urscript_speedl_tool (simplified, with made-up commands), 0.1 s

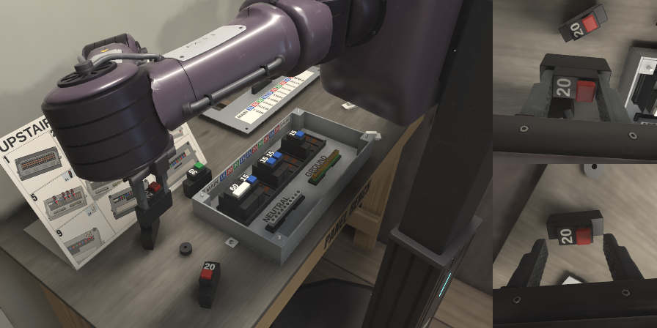R 365 650 1332, 0 100 0, 7 0 -100, 59. L -187 588 599, 0 100 0, 57 0 82, 43. Base. Camera 1572, -1 65 76, 100 1 0

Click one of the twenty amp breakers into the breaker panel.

right: speedl(in_tool([0.000, 0.000, 0.000, 0.00, 0.00, 0.00]), a=5)
right: rq_move(118)
left: speedl(in_tool([-0.029, 0.276, -0.045, 0.04, 0.03, 1.27]), a=5)
left: rq_move(177)
set_base([0.000, 0.000, 0.00])
